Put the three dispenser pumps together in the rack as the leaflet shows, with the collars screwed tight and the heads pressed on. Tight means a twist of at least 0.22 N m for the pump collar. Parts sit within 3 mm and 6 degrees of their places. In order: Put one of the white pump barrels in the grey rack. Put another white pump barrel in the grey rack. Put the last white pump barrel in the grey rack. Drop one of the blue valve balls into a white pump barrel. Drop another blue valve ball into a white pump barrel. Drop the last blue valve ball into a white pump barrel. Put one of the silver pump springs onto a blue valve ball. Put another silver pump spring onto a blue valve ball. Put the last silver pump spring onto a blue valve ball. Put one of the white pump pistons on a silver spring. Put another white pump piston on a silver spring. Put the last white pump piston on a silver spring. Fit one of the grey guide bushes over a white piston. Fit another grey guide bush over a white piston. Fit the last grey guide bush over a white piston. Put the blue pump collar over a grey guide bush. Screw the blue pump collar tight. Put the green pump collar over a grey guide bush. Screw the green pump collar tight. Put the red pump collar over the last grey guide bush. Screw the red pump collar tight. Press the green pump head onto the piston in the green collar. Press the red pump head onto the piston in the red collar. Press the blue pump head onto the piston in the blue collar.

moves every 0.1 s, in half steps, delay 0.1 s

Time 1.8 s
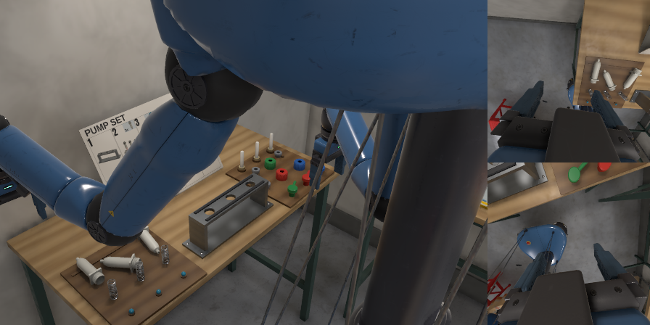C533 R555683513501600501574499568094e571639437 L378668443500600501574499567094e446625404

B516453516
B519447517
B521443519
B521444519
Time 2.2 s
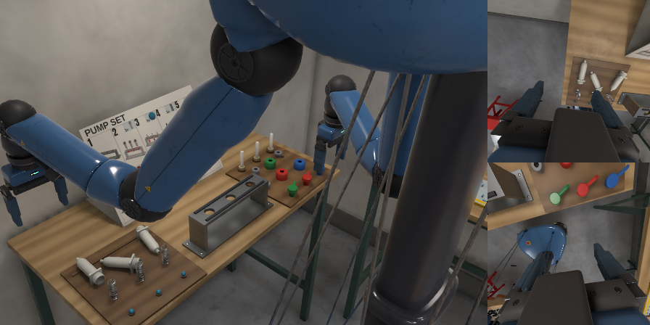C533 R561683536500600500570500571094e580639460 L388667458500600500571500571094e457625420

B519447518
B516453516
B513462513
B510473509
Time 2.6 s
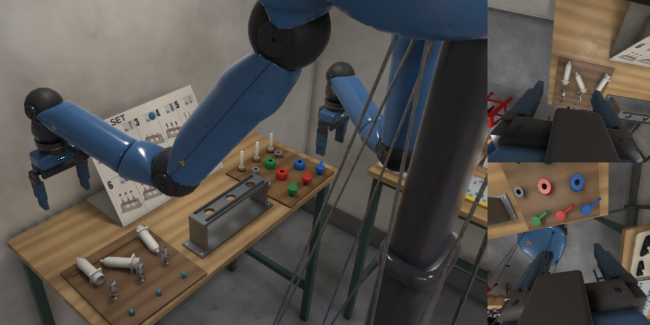C533 R564684557500600500567500575094e587639481 L395668470500600500567500574094e466625436

B505486505
hold
hold
hold
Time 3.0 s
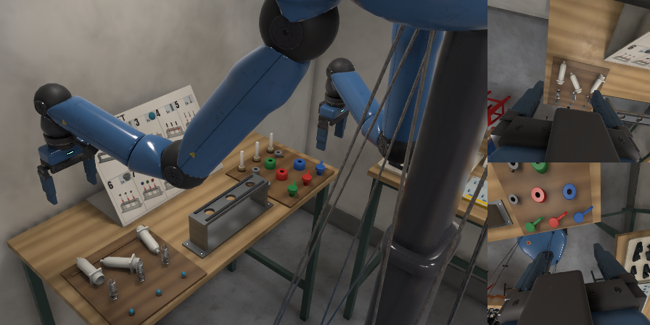C533 R565683560500600500566500575094e588639485 L396668471500600500566500575094e467625439

hold
hold
hold
L506512495501500502460
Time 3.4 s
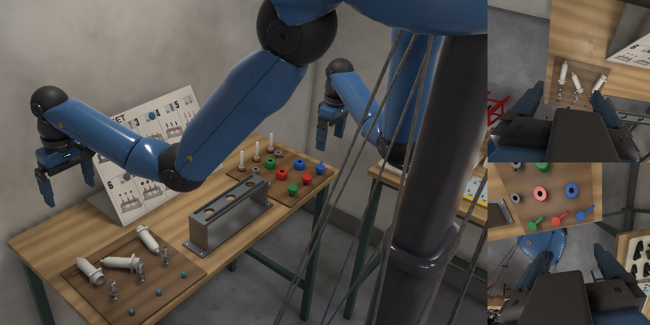C533 R565683560500600500566500575094e588639485 L396668471500600500566500575094e467625438

L510526483502500503460
L516540474505502504460
L520550470506502505460
L526560468505502506471
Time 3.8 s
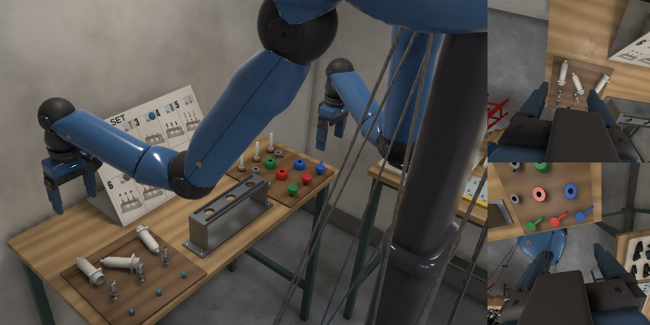C533 R565683560500600500566500575094e588639485 L400676467497600503567499574063e474629434

L529564469505502506500
L531566468506502508500
L530566466506500508500
L528568464508502507500
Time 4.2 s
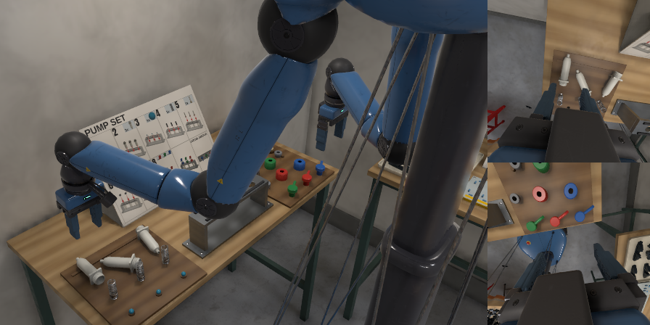C533 R565683560500600500566500575094e588639485 L406691459492599507568500574048e486635427

L527570466508502507500
L520566473
L513560483502500503500
L502552496
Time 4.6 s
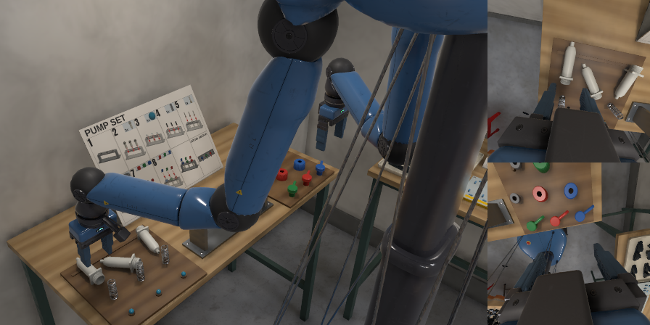C533 R565683560500600500566500575094e588639485 L410705454488599511568500573048e493637424

L498544504
L495532504
L496522501
hold
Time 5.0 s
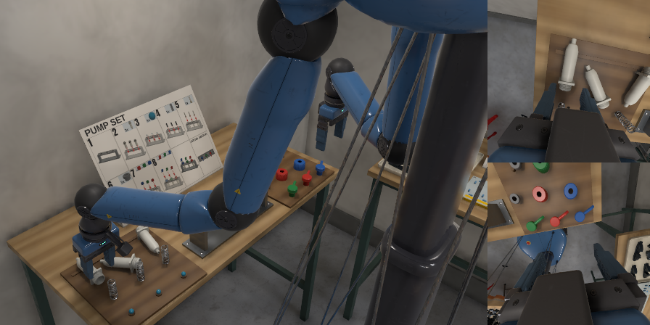C533 R565683560500600500566500575094e588639485 L410713454488599511568500573048e491637424

L502502499
hold
hold
hold
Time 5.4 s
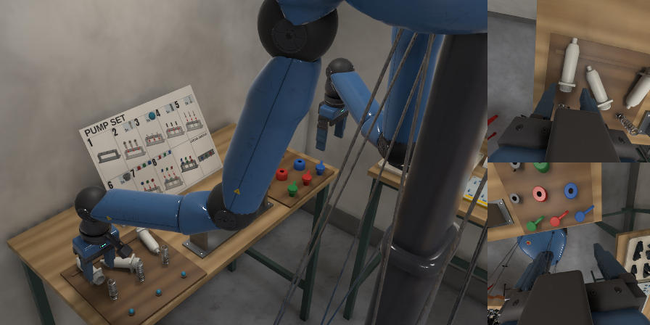C533 R565683560500600500566500575094e588639485 L410714454488599511568500573048e491637424

hold
hold
L499498498
hold
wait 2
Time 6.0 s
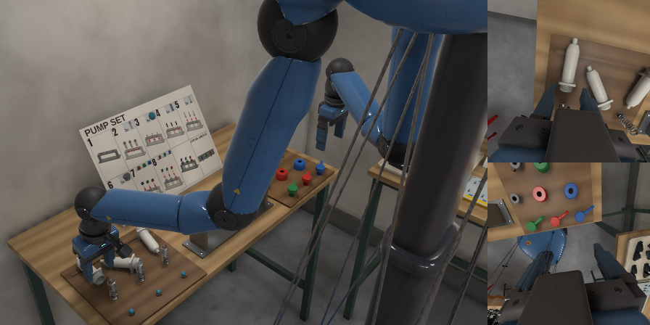C533 R565683560500600500566500575094e588639485 L410713454488599511568500573048e491637424

L500504500
L499508498
L495514496501500502500
L495520496
L498522497
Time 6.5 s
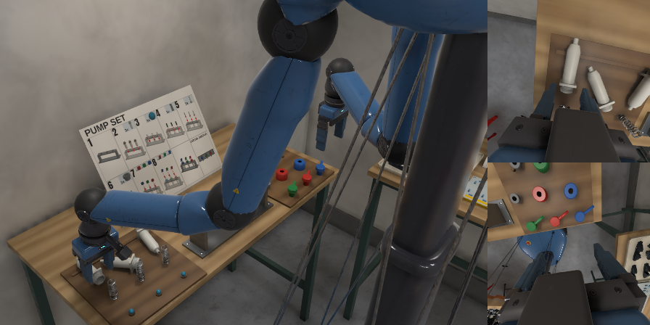C533 R565683560500600500566500575094e588639485 L409716453487598512568500573048e490636424

L499518498
L497516500
L497514502
L498510501
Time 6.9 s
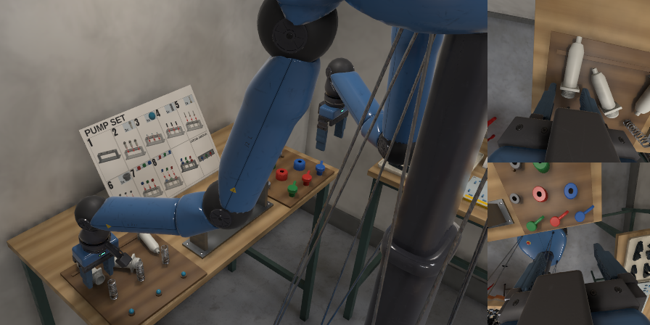C533 R565683560500600500566500575094e588639485 L408720453487598512568500573048e488636425

L500506500
L502504499
hold
hold
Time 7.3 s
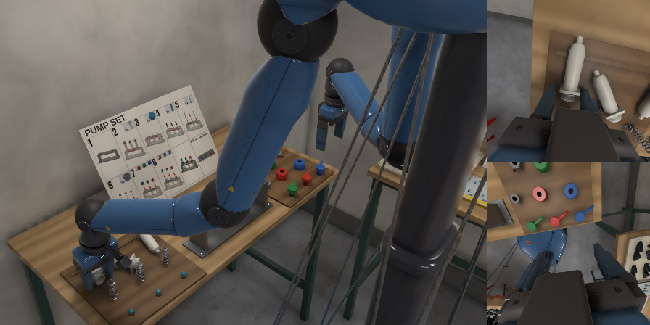C533 R565683560500600500566500575094e588639485 L408722453487598512568500573048e488636425

L500500500500502500480
hold
hold
hold
hold
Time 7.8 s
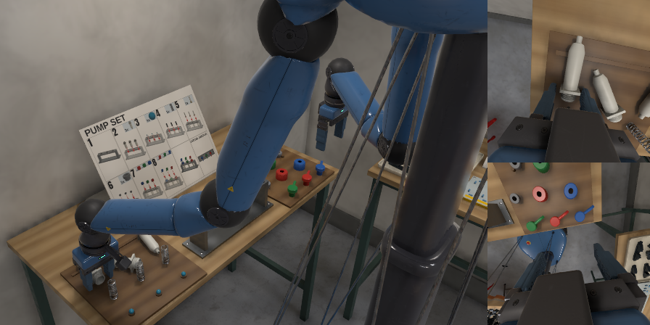C533 R565683560500600500566500575094e588639485 L408722453487598512569500572048e488636425

hold
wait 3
L500498500500500500493
L500498500500500500504
hold
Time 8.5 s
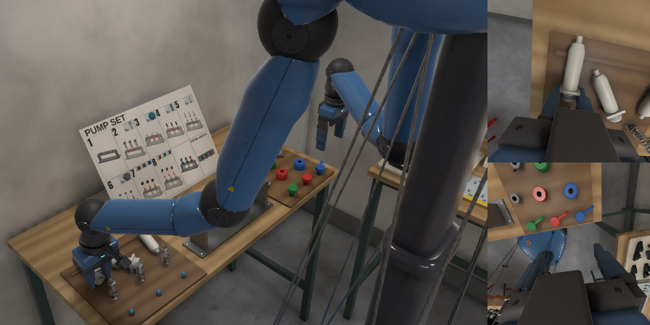C533 R565683560500600500566500575094e588639485 L408722453487598512569500572033e488636425

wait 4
L502488499
L502474499
L500460500
L497448500
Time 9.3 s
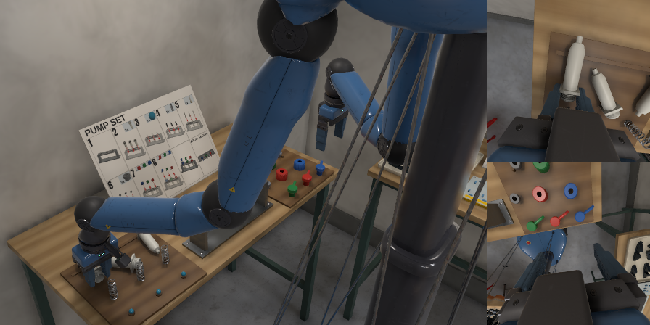C533 R565683560500600500566500575094e588639485 L409718453487598512569500572033e490636424

L498444501
L500448500
L500454500
L500462500
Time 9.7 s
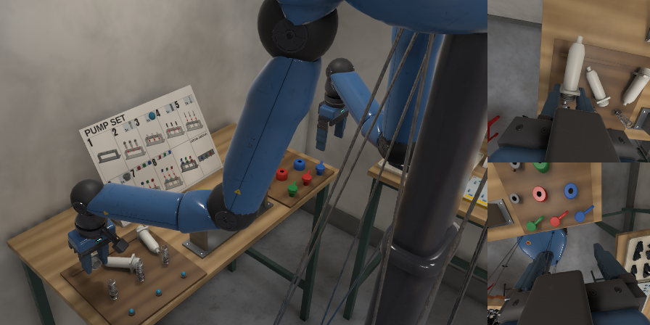C533 R565683560500600500566500575094e588639485 L408706453487598512569500572033e492637424

L500472500
L501480502
L500488500
hold
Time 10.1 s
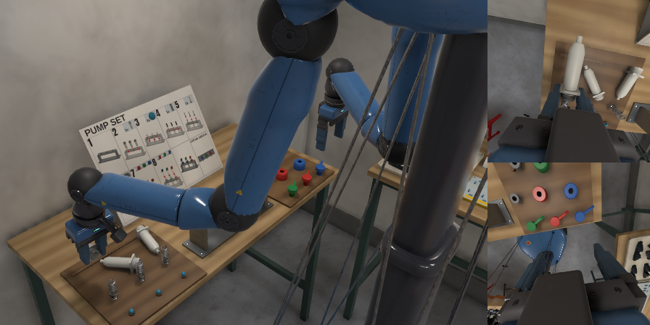C533 R565683560500600500566500575094e588639485 L408700453487598512569500572033e492637424

L500500500
hold
hold
B498494500
B494483500
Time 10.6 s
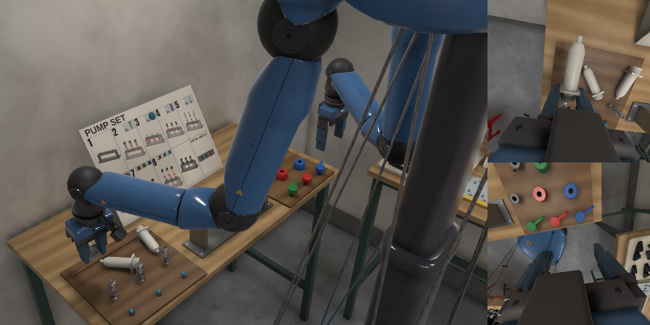C533 R565683560500600500566500575094e589639485 L408700453488598512569500572033e493637424

B490473500
B488466500
B488463500
B489466500
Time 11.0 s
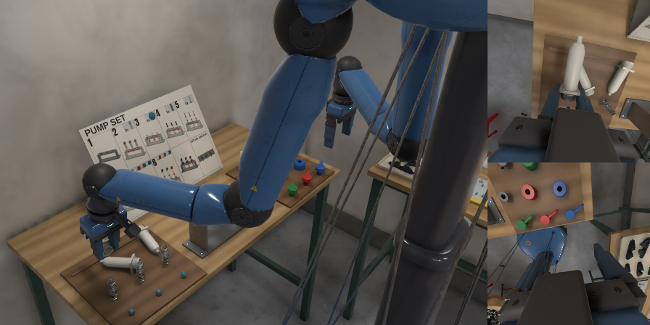C533 R576683566501600500566499575094e602639493 L420700460488598512569500572033e506637431

B491475500
B495486500
hold
hold
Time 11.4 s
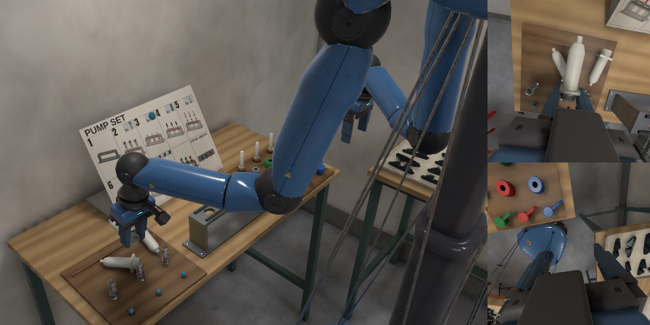C533 R586684572500600500566500575094e609639497 L430699466487598512569501572033e513637435

hold
hold
hold
hold
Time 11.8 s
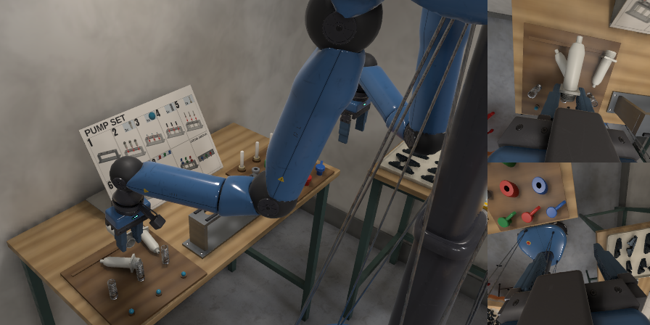C533 R584683571501600500566499575094e608639496 L428701464488598512569500572033e512637435

hold
hold
hold
hold
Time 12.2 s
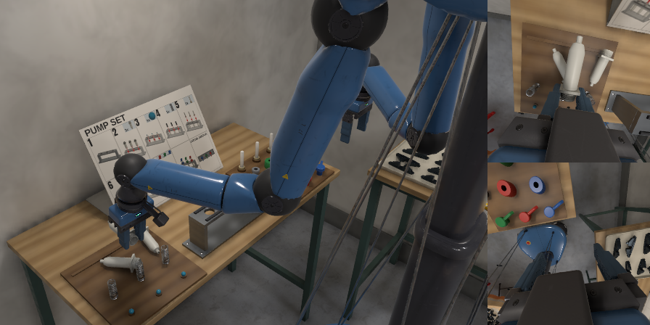C533 R585683572500600500566500575094e608639496 L429700465487598512569500572033e512637435

L505498504497504502500
L511496512494510505500
L515496517490518507500
L517498517488522507500
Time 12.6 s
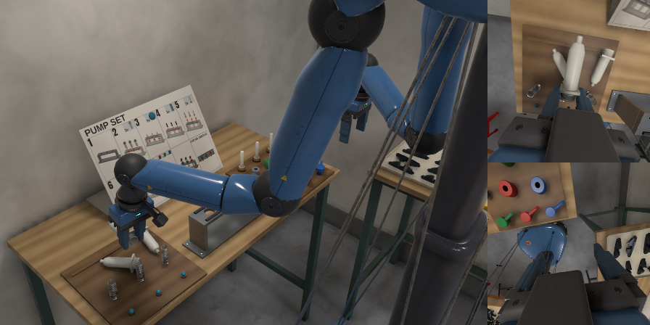C533 R585683572500600500566500575094e608639496 L430700466486599510573504568033e514637436

L518496521486526508500
L518494524483528510500
L519494523484528512500
L519494523484528512500
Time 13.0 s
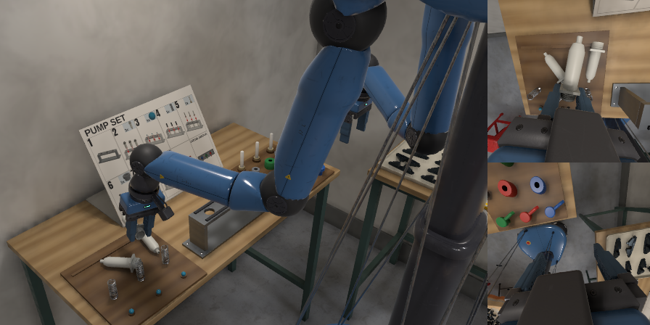C533 R585683572500600500566500575094e608639496 L434699471480598501584517551033e518638436

L518492524483530510500
L518490524483530510500
L518490524485528511500
L518490524485528511500
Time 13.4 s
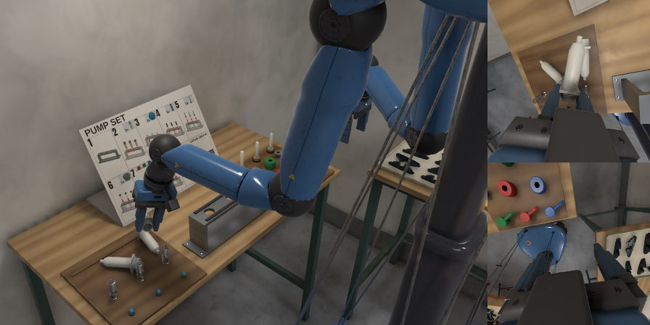C533 R585683572500600500566500575094e608639496 L438697476471596494591529528033e522639436

L515488524484530512500
L517488523484530512500
L517486523485528511500
L517484523487528512500
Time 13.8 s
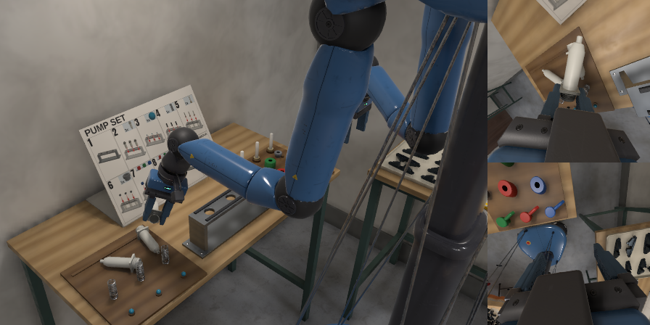C533 R585683572500600500566500575094e608639496 L441695482461592490592539503033e525639436

L518486524485530513500
L518486524484530512500
L516486525484528512500
L518486524485528513500
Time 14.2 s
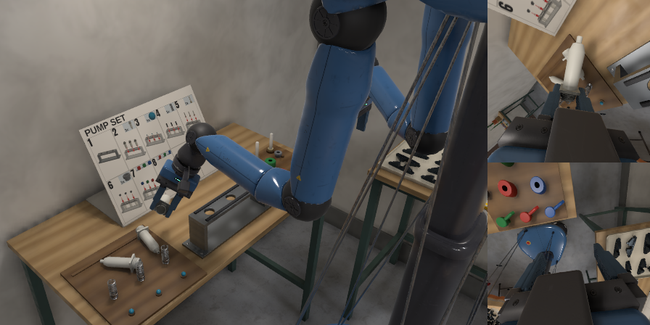C533 R585683572500600500566500575094e608639496 L445691487451586489586547478033e528639434

L518486524485530513500
L520486525485530513500
L522484526485528513500
L522484526486528515500
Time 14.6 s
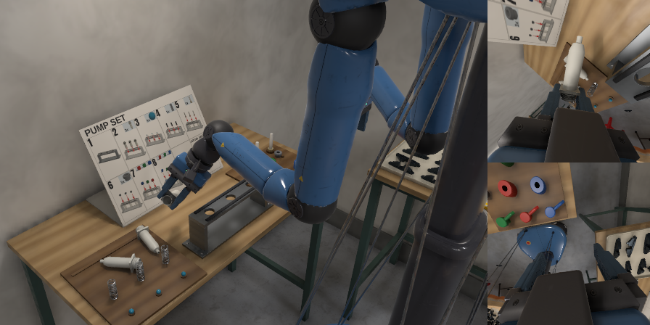C533 R585683572500600500566500575094e608639496 L449688493440579492573551454033e531640432

L522486526486528515500
L522486526486528515500
L523484528486528515500
L524484530486528515500
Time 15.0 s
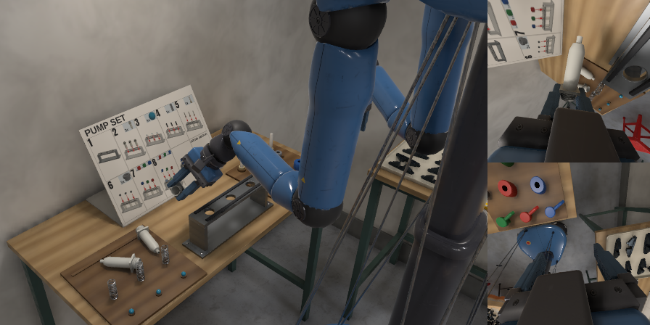C533 R585683572500600500566500575094e608639496 L454685499430571497555552435033e533640429

L526484528486528515500
L527484527486528515500
L527484527486528515500
L528484529486528515500
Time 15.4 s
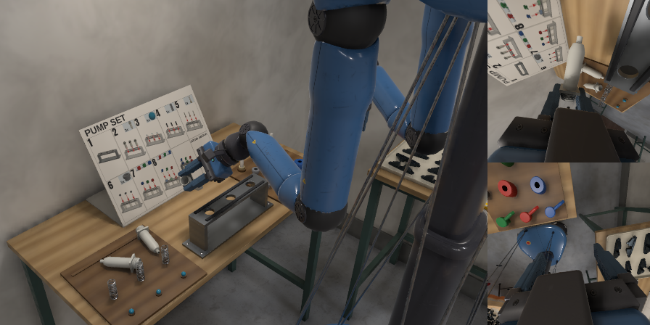C533 R585683572500600500566500575094e608639496 L460681505422563506533549420033e534640426

L531484529487528517500
L533484528489528518500
L533484528489528518500
L534484527489528518500
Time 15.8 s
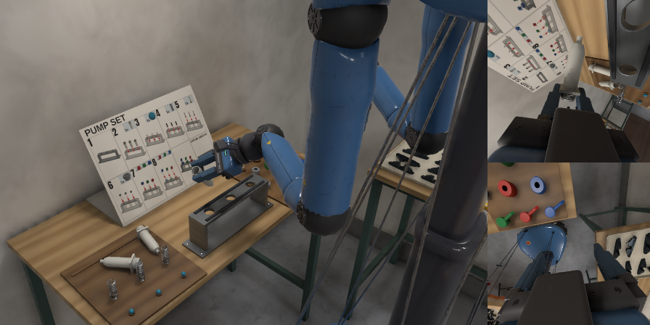C533 R585683572500600500566500575094e608639496 L466678511417553517509543410033e534640423

L537484527487528519500
L540486528487528519500
L542488527489526518500
L542486524490526520500
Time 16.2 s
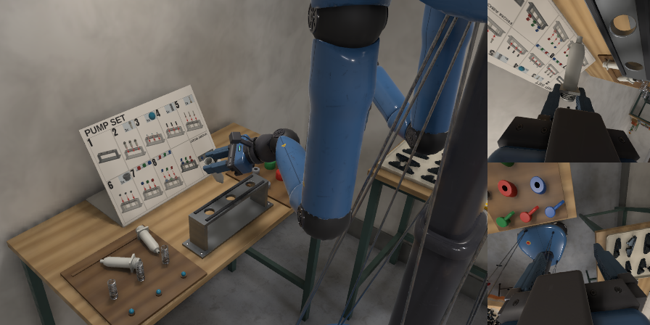C533 R585683572500600500566500575094e608639496 L475674517415543530484534407033e534639420

L545484524490526520500
L545486524490528520500
L547488523491528521500
L548488522491526521500
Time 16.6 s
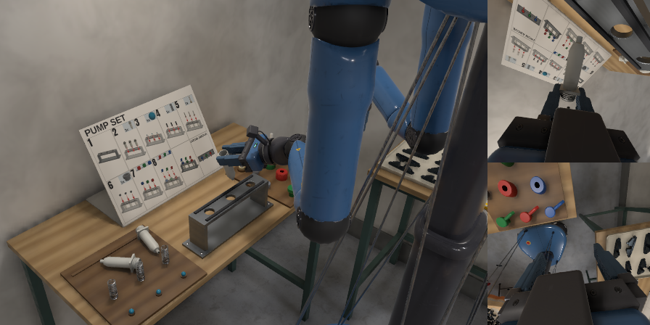C533 R585683572500600500566500575094e608639496 L485671523417533545461522411033e533639417

L550484521491526521500
L549484519491526521500
L545488517493522520500
L539494513494520519500
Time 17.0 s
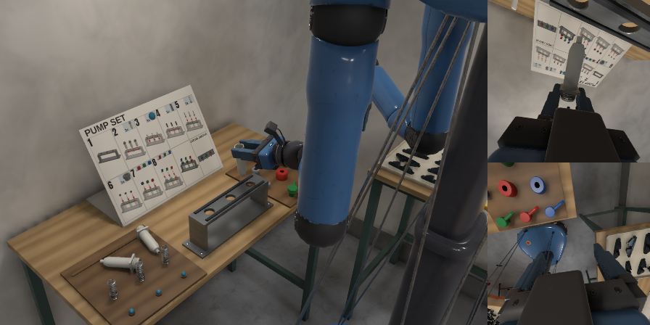C533 R585683572500600500566500575094e608639496 L496668527422523558442508419033e531639415

L530508510495516514500
L520522507497510510500
L511526505
L503522500500502500500
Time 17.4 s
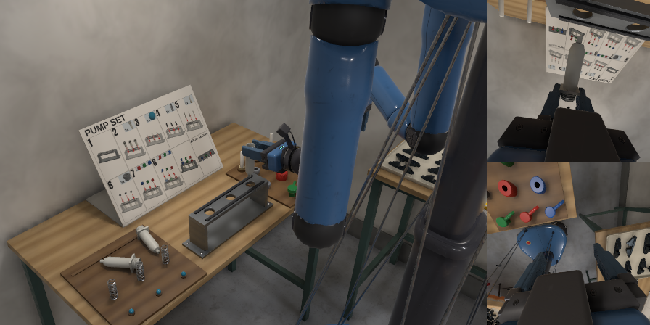C533 R585683572500600500566500575094e608639496 L502671529426518565434499425033e530639416

L502514499
hold
hold
hold
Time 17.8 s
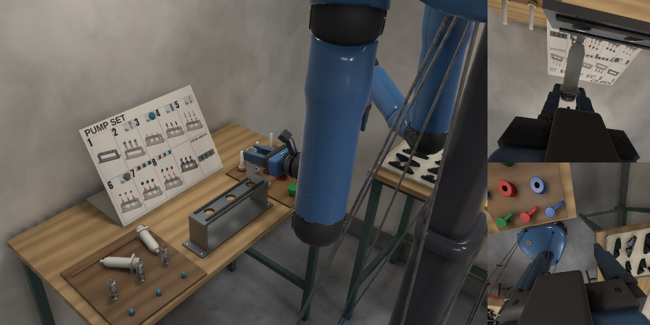C533 R585683572500600500566500575094e608639496 L502673529427518566433499425033e530639416

hold
hold
L500500503
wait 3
L502500499
L500504497
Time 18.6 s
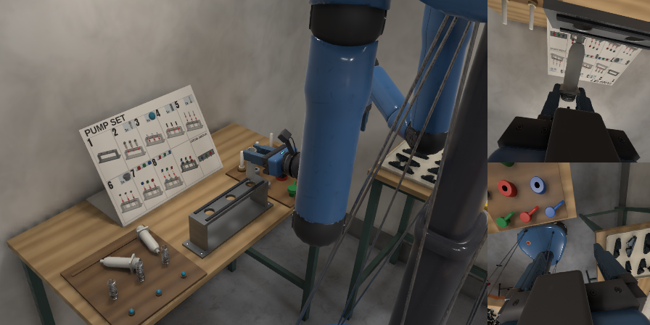C533 R585683572500600500566500575094e608639496 L502673530427518565433499425033e531639416

L500508497
L500508500
L500508500
L500510500
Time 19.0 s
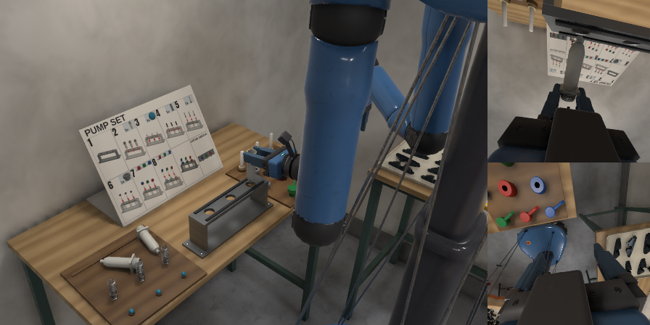C533 R585683572500600500566500575094e608639496 L502675529427518565433499425033e531639417

L500512500
L500512500
L500510500
L500510500
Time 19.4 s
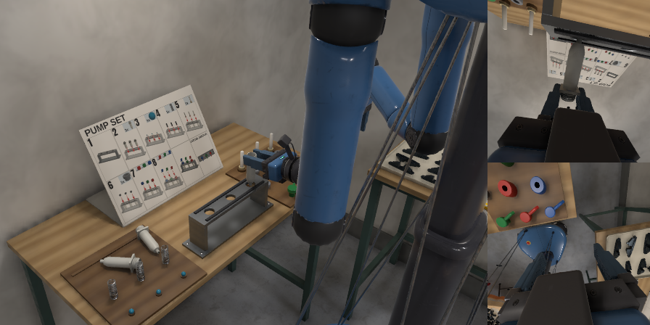C533 R585683572500600500566500575094e608639496 L502678529427518565433499425033e531639417

L500510500
L500510500
L500510500
L500512500
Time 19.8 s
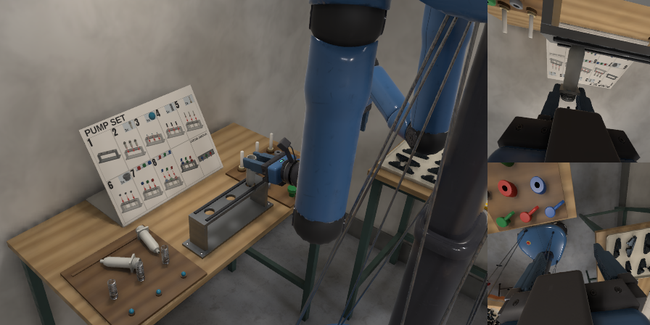C533 R585683572500600500566500575094e608639496 L502680529427518565433499425033e531639418

L500512500
L500510500
L500510500
L500510500
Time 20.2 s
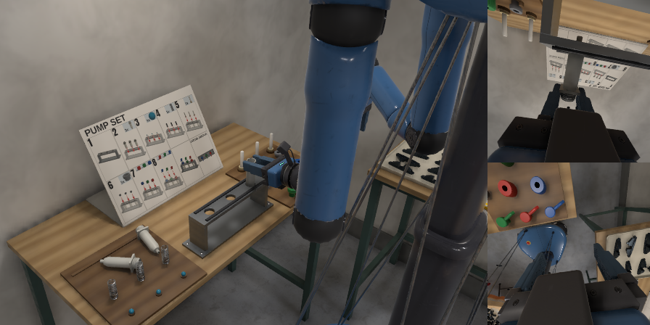C533 R585683572500600500566500575094e608639496 L502682529427518565433499425033e531639419

L500510500
L501510502
L501510502
L502512499
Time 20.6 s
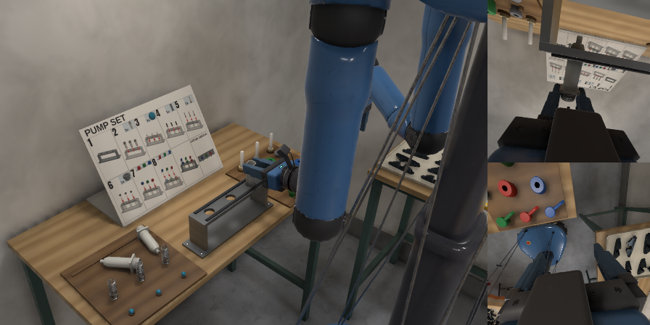C533 R585683572500600500566500575094e608639496 L502685530427518565433499425033e531639421

L500512497
L499512498
L500510500
L500510500
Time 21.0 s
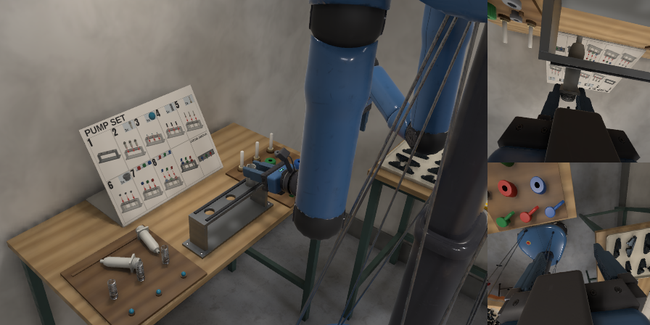C533 R585683572500600500566500575094e608639496 L502688529427518566433499425033e532639422

L500512500
L500510500
L502510499
L502510499
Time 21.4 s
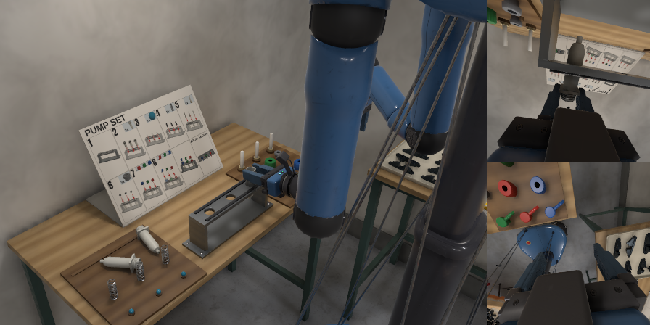C533 R585683572500600500566500575094e608639496 L502690529427518565433499425033e532640423

L500510500
L500512500
L500512500
L500510500
